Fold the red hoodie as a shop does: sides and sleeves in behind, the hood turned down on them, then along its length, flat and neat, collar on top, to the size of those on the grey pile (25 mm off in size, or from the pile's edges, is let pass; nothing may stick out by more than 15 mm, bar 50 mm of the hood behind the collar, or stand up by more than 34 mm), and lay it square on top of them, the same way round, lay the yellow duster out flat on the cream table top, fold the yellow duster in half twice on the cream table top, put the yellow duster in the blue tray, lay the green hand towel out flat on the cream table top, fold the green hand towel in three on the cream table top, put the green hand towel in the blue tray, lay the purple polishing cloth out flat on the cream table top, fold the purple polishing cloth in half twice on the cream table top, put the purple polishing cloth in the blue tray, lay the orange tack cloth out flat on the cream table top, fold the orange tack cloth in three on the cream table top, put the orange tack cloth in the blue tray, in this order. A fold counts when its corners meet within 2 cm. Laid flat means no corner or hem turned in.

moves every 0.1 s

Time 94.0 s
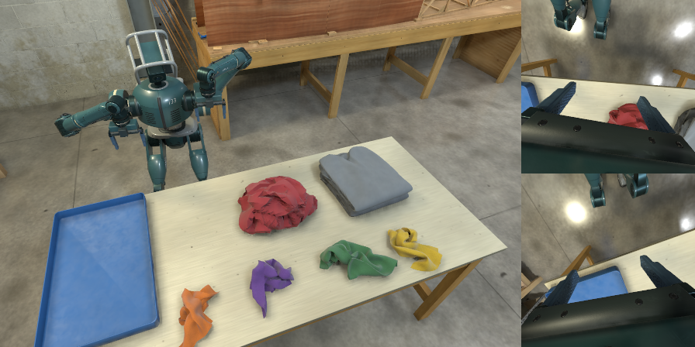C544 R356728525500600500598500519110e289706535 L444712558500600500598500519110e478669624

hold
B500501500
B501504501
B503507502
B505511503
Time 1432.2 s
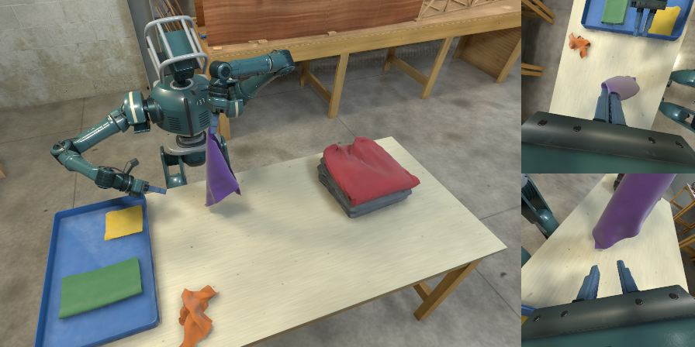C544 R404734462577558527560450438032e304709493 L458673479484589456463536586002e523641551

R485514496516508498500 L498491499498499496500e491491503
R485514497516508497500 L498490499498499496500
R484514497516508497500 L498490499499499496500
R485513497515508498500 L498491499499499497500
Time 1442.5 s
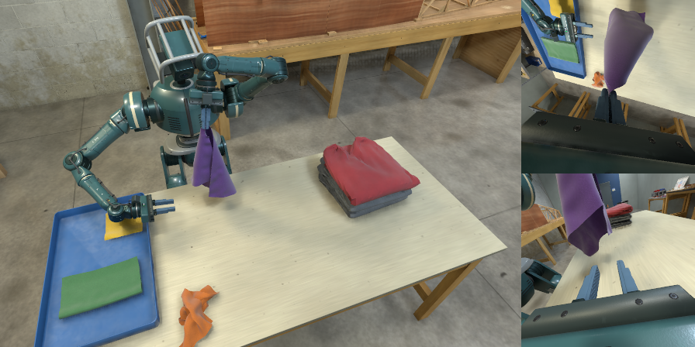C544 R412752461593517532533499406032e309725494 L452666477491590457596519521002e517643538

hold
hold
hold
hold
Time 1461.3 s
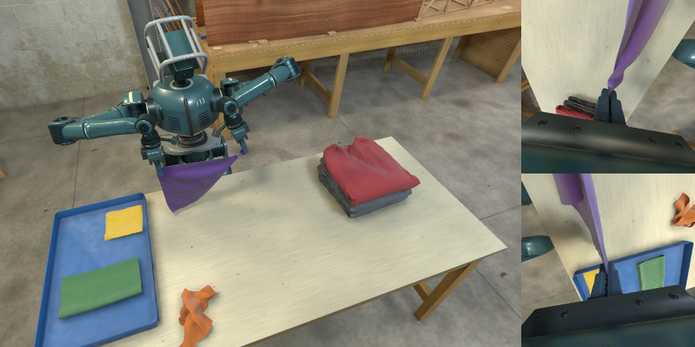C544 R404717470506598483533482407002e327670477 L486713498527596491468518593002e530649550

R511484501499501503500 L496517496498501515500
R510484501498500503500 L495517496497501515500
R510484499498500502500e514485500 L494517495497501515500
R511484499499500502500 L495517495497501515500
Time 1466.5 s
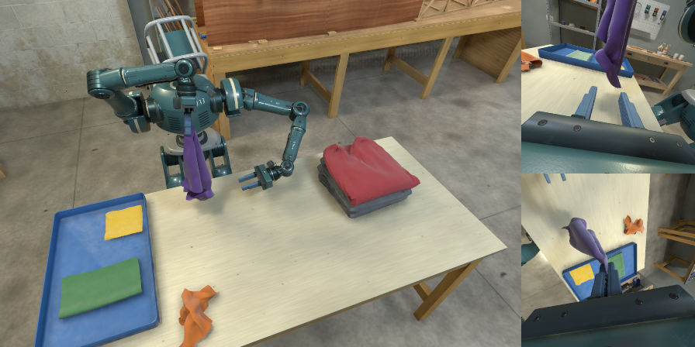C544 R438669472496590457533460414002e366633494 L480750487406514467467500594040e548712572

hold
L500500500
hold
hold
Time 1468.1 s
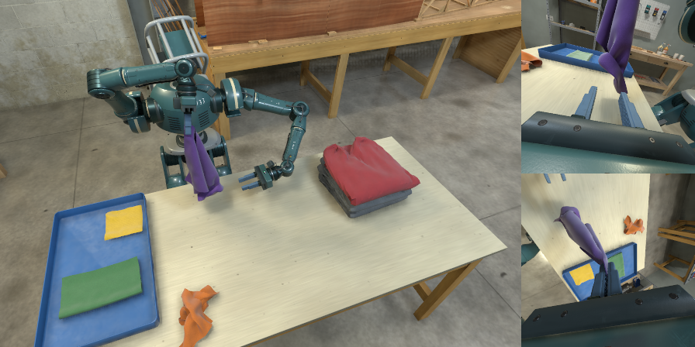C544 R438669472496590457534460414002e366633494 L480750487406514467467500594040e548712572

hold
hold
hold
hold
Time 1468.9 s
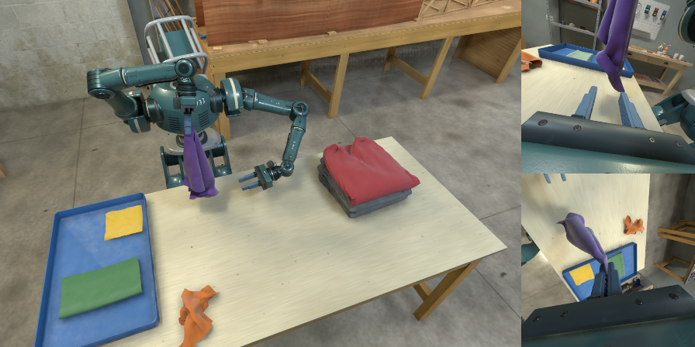C544 R438669472496590457534460414002e366633494 L480750487406514467467500594040e548712572

hold
hold
hold
hold
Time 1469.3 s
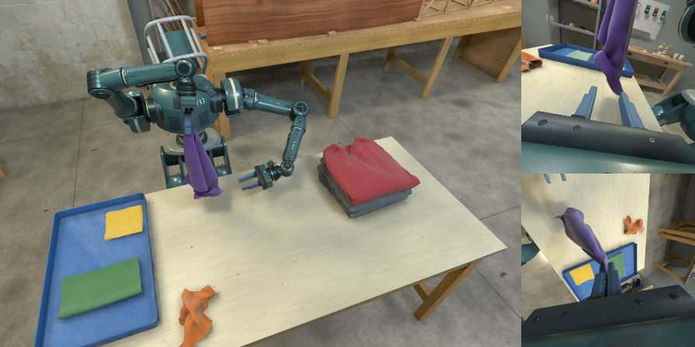C544 R438669472496590457534460414002e366633494 L480750487406514467467500594040e548712572

hold
hold
hold
hold
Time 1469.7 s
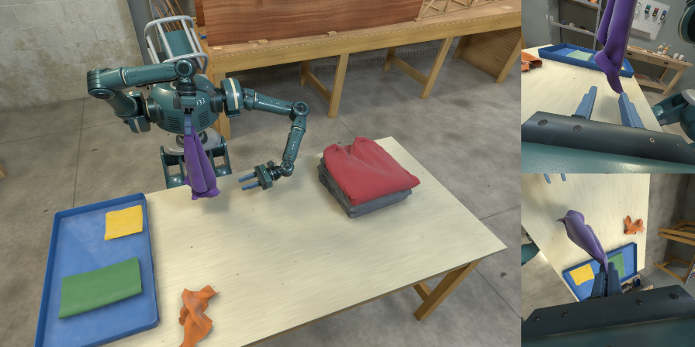C544 R438669472496590457534460414002e366633494 L480750487406514467467500594040e548712572

hold
hold
hold
hold
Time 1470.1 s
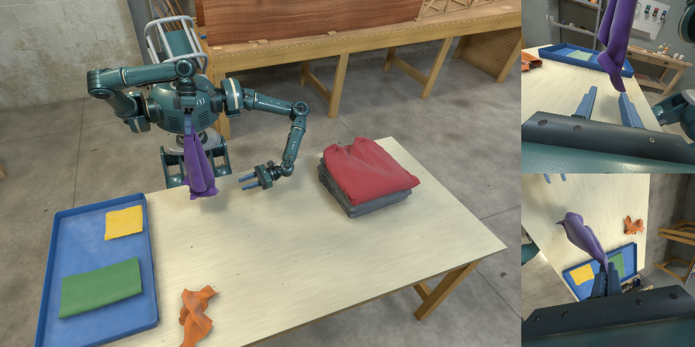C544 R438669472496590457534460414002e366633494 L480750487406514467467500594040e548712572

hold
hold
hold
hold
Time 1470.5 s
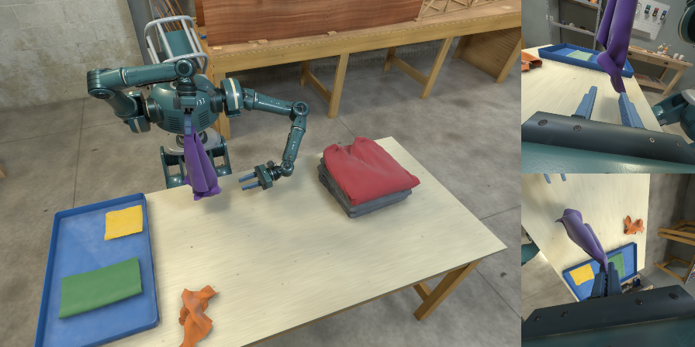C544 R438669472496590457534460414002e366633494 L480750487406514467467500594040e548712572

hold
hold
hold
hold
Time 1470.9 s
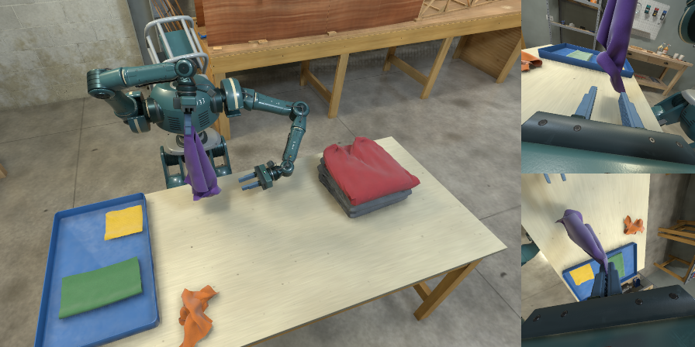C544 R438669472496590457534460414002e366633494 L480750487406514467467500594040e548712572

hold
hold
hold
hold
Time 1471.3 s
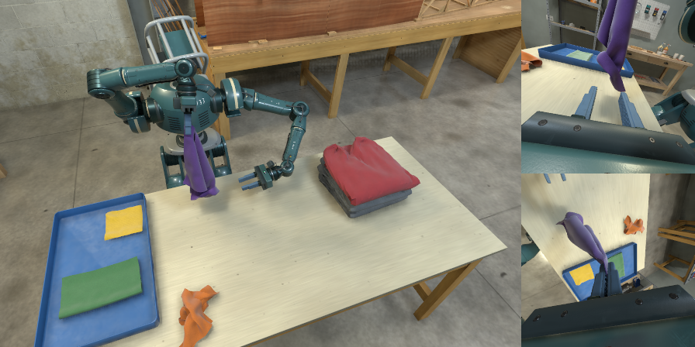C544 R438669472496590457534460414002e366633494 L480750487406514467467500594040e548712572

hold
hold
hold
hold
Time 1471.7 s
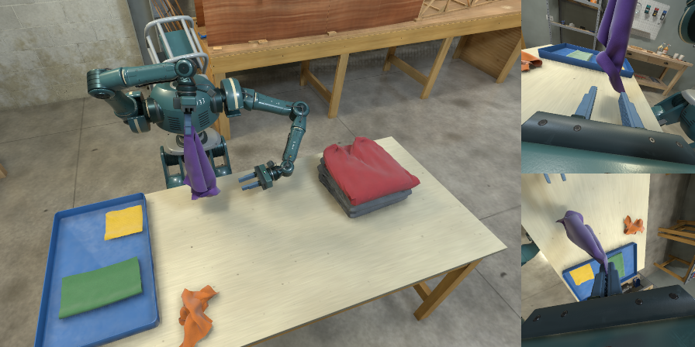C544 R438669472496590457534460414002e366633494 L480750487406514467467500594040e548712572

hold
hold
hold
hold
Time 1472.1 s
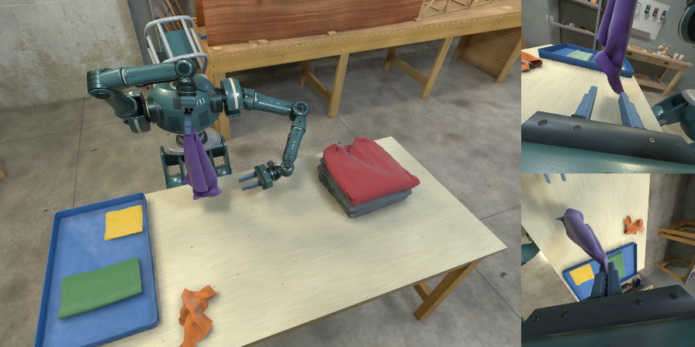C544 R438669472496590457534460414002e366633494 L480750487406514467467500594040e548712572

hold
hold
hold
hold
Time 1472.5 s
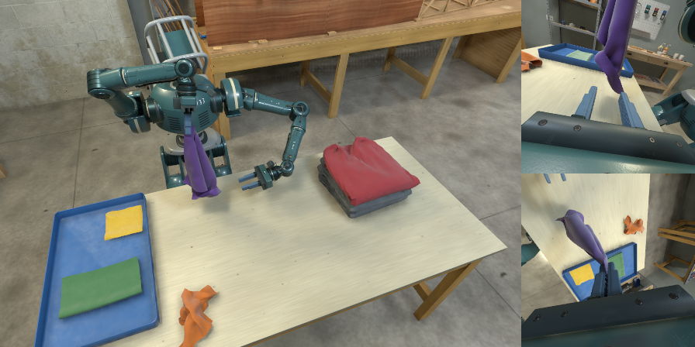C544 R438669472496590457534460414002e366633494 L480750487406514467467500594040e548712572

hold
hold
hold
hold
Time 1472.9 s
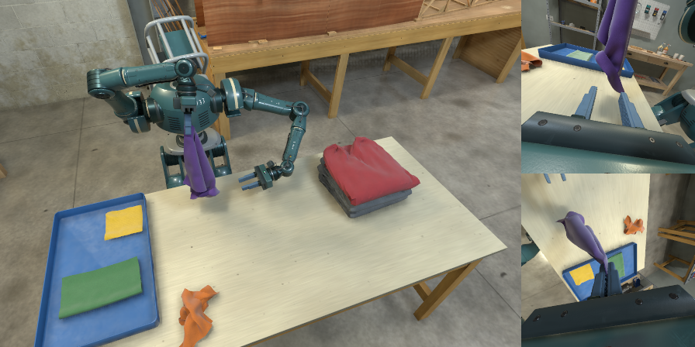C544 R438669472496590457534460414002e366633494 L480750487406514467467500594040e548712572

hold
R500486500
R501471500
R501466500
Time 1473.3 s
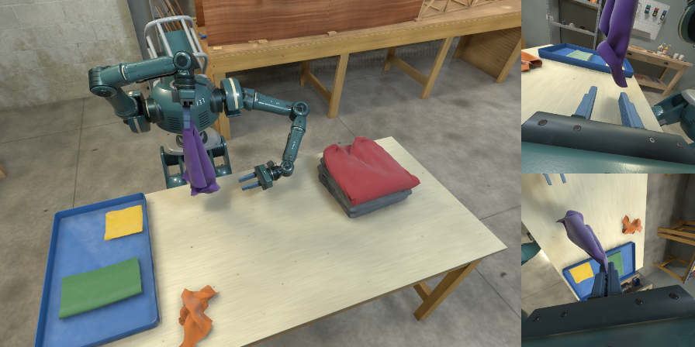C544 R438663472496590457534461414002e368632496 L480750487406514467467500594040e548712572

R501469499e508491514
R500482499
R500500500e499497505
R499539500e489502495
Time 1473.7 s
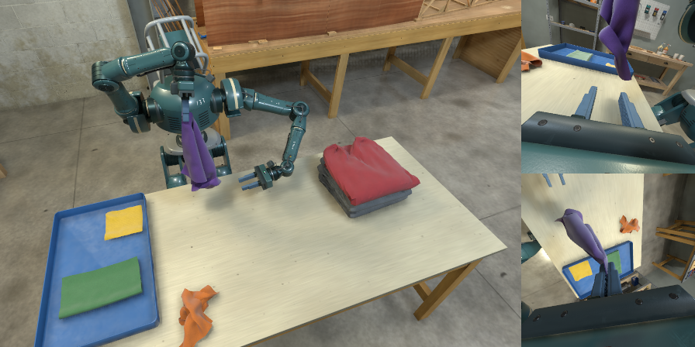C544 R438657471496590456533460415002e370630500 L480750487406514468467500594040e548712572

R498576502
R497579501
R500519493e498505494
R504452485
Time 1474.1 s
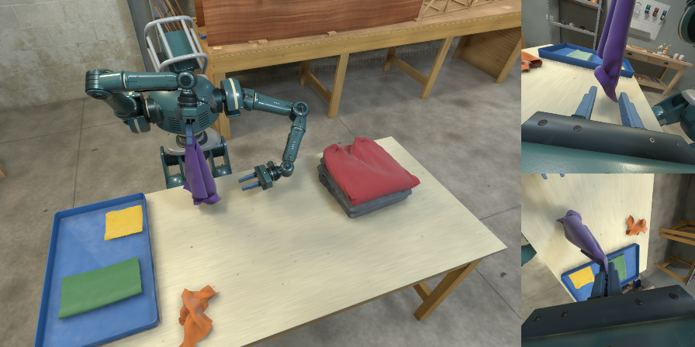C544 R438675469495590457533460414002e365633494 L480750487406514468467499594040e548712572

R506423482
R504441486
R501474493
R498516504
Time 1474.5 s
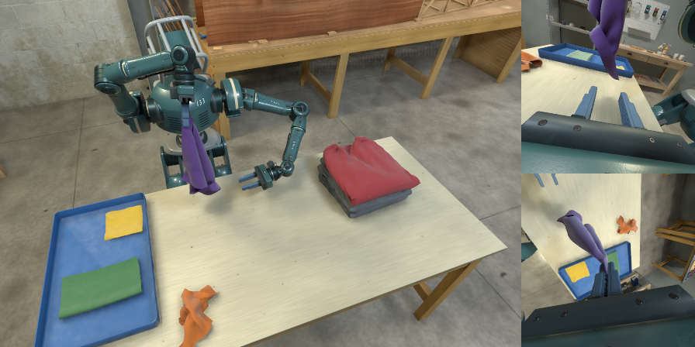C544 R439656465496590457533460414002e372631498 L480750487406514467467500594040e548712572

R495553513e481504491
R494573517
R495558515
R500499501
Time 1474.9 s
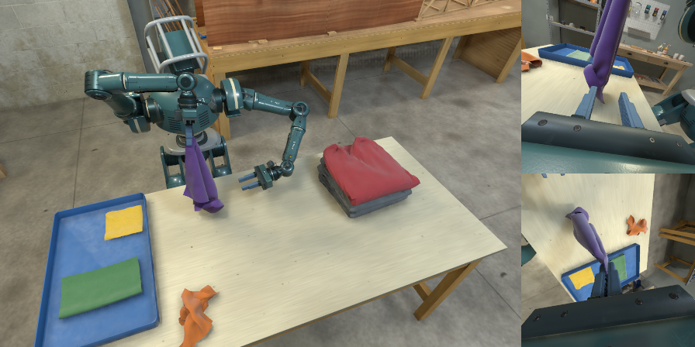C544 R437680471495590456534460415002e365634494 L480750487406514467467499594040e548712572

R505445488
R507425483e522489517
R504453491
R499497505
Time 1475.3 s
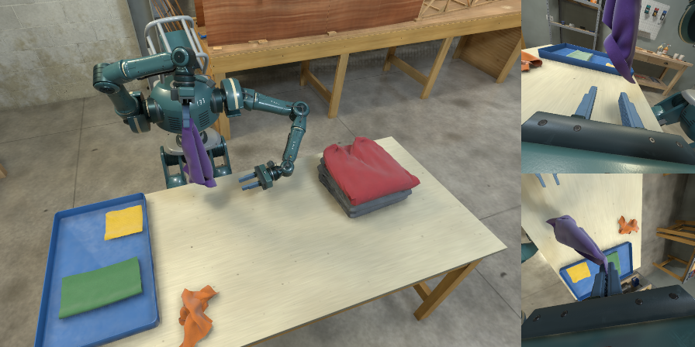C544 R439657466496590457533461414002e371631499 L480750487406514467467500594040e548712572

R495526513
R494533515
R496525511
R499511505
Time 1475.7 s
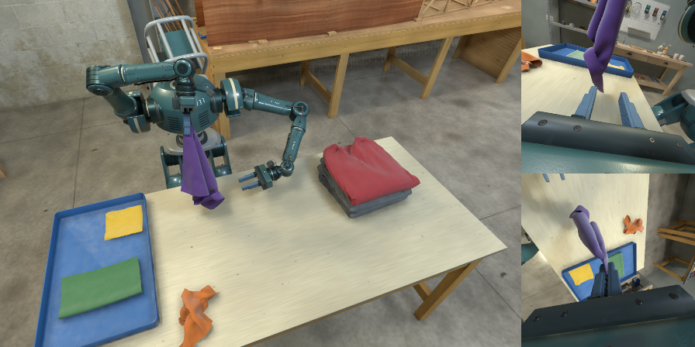C544 R437669471496590456534460415002e365631497 L480750487406514468467500594040e548712572

hold
hold
hold
hold
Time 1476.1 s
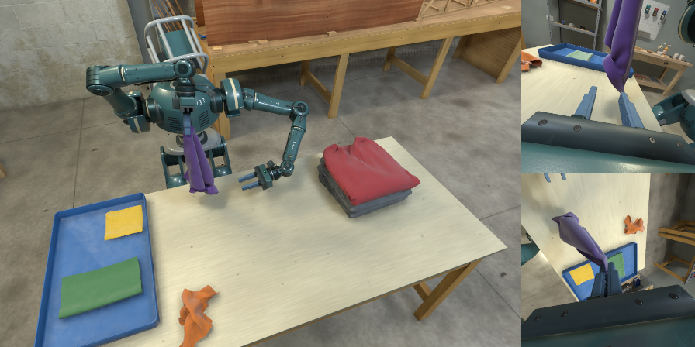C544 R437669472496590457533460414002e365632497 L480750487406514467467500594040e548712572

hold
hold
hold
hold
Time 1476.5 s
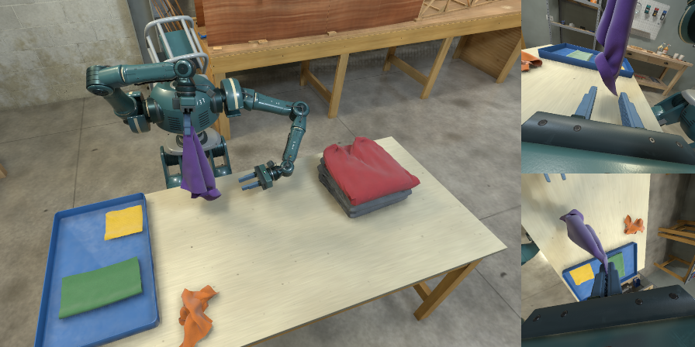C544 R437669472496590457534460414002e365631497 L480750487406514467467500594040e548712572

hold
hold
hold
hold
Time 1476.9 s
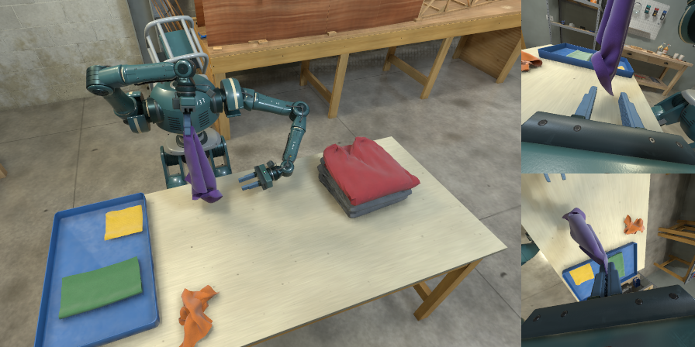C544 R437669472496590457534460414002e366631497 L480750487406514467467500594040e548712572

hold
hold
hold
hold
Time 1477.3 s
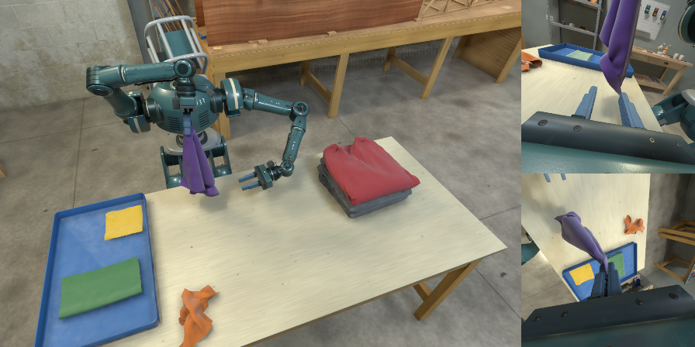C544 R437669472496590457534460415002e365631497 L480750487406514467467500594040e548712572

hold
hold
hold
hold
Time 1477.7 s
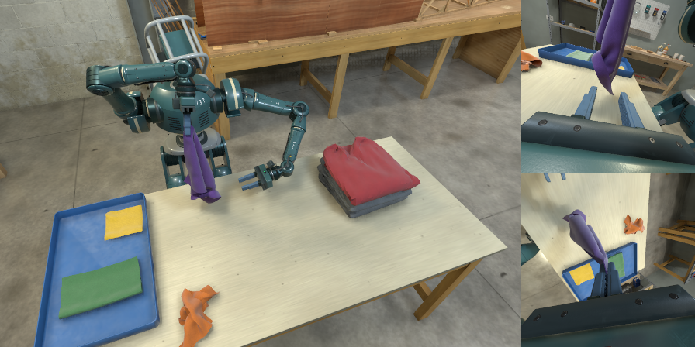C544 R437669472496590457534460415002e366631497 L480750487406514467467500594040e548712572

hold
hold
hold
hold
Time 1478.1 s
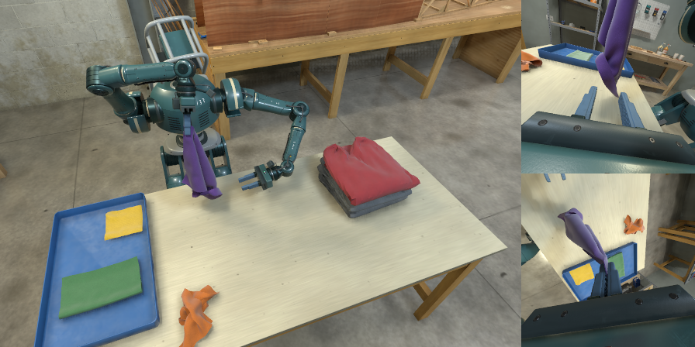C544 R437669472496590457534460414002e366631497 L480750487406514467467500594040e548712572

hold
hold
hold
hold
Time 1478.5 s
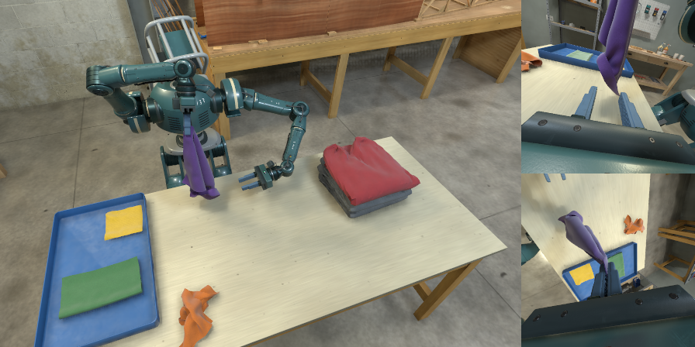C544 R437669472496590457534460414002e365631497 L480750487406514467467500594040e548712572

hold
hold
hold
hold
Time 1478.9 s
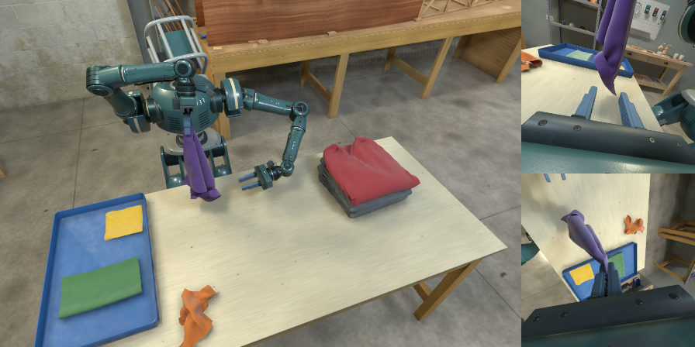C544 R437669472496590457534460414002e365631497 L480750487406514467467500594040e548712572

hold
hold
hold
hold
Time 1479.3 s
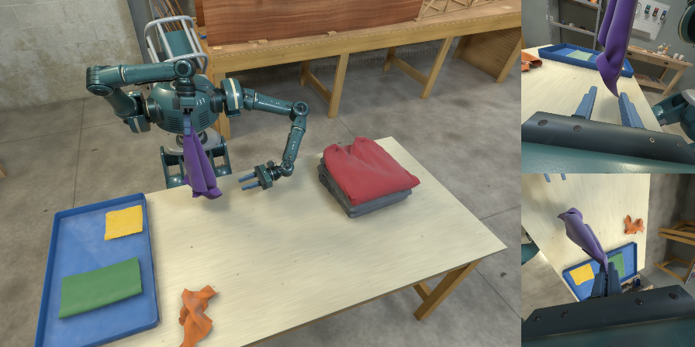C544 R437669472496590457534460414002e365631497 L480750487406514467467500594040e548712572

hold
hold
hold
hold
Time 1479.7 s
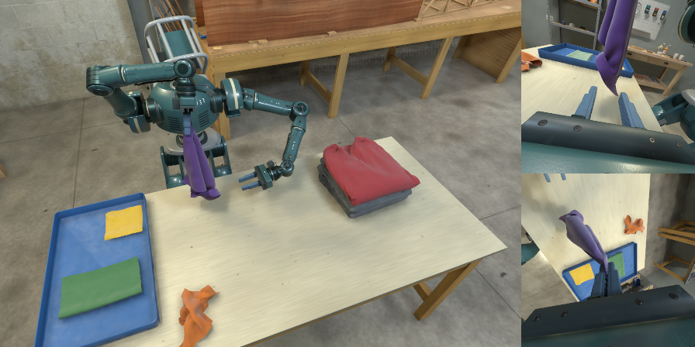C544 R437669472496590457534460414002e365631497 L480750487406514467467500594040e548712572

hold
hold
hold
hold
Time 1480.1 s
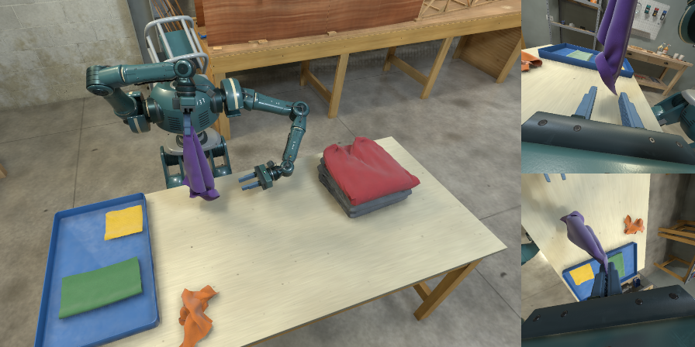C544 R437669472496590457534460414002e366631497 L480750487406514467467500594040e548712572

hold
hold
hold
hold
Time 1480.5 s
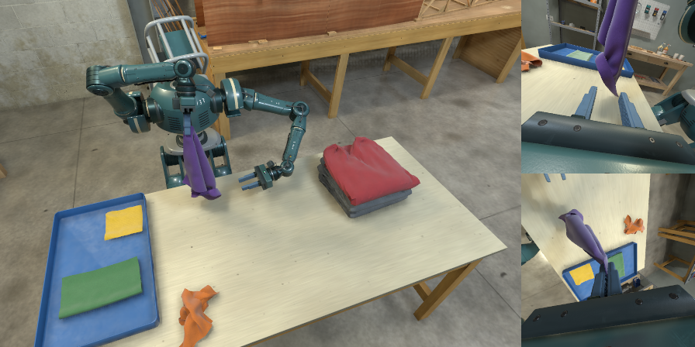C544 R437669472496590457534460414002e366631497 L480750487406514467467500594040e548712572

hold
hold
hold
hold
hold
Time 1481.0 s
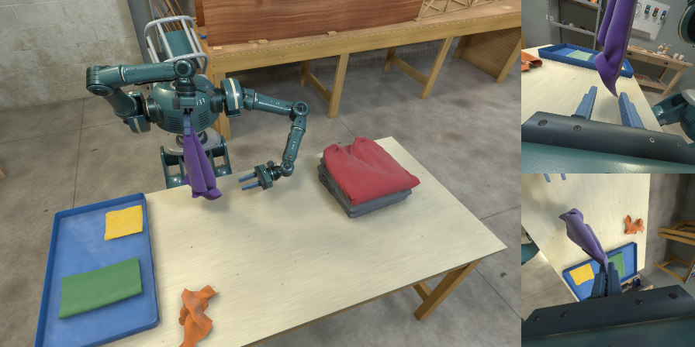C544 R437669472496590457534460414002e366631497 L480750487406514467467500594040e548712572

hold
hold
hold
hold
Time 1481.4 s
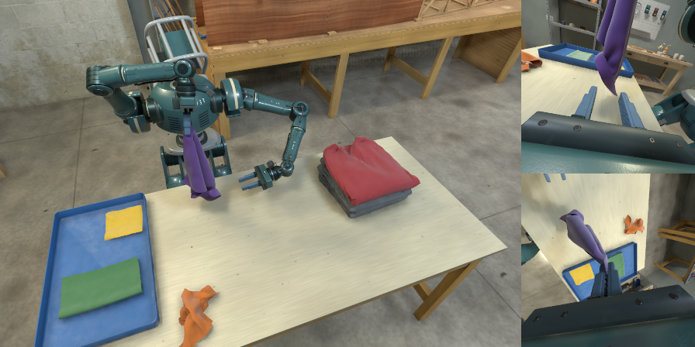C544 R437669472496590457534460414002e366631497 L480750487406514467467500594040e548712572

hold
hold
hold
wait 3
R501499501500506496500 L516506498
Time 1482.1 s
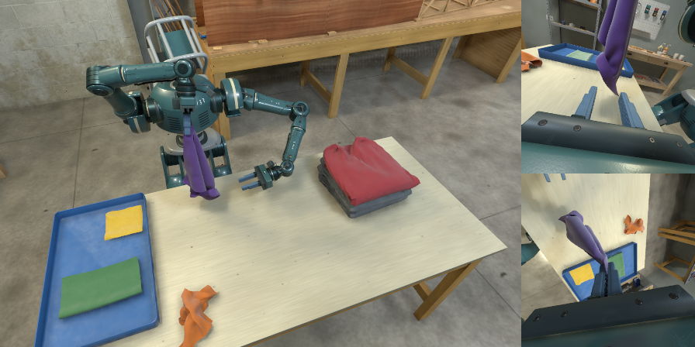C544 R437669472496590457532460414002e366631497 L480750487406514468467500595040e548712572

R502498501499512493500 L529510497
R503498501499515492500 L522507498
R503498502499515491500
R502498502499515491500e498495507
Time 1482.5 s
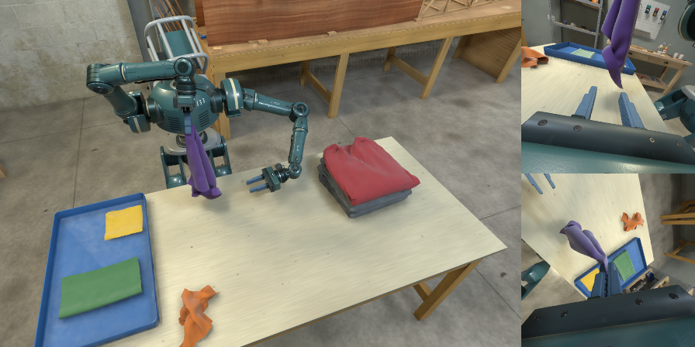C544 R439668472498590456507457410002e366630498 L488753486406514467467499594040e547713572

R501498502500514491500 L499500500500500499500
R502498502500514491500
R502499501499515491500
R502499501499515491500
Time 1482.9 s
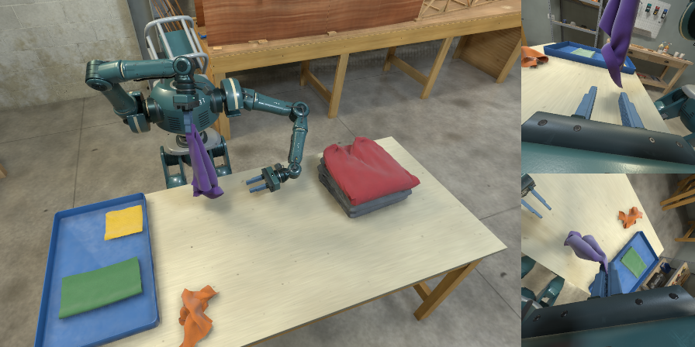C544 R439668473500590456480457412002e365629500 L488753486407514467467500594040e547712572

R502498502499514491500
R501498501499515491500
R501498501499515492500
R502498502500515492500
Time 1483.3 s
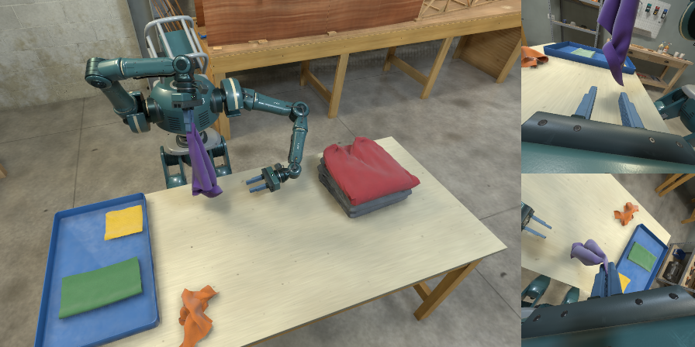C544 R440667473502589455456460420002e364627502 L488753486407514467467500594040e548712572

R502497502500515491500
R501497501499515491500
R501498501499514491500e499495509
R502499501500514491500
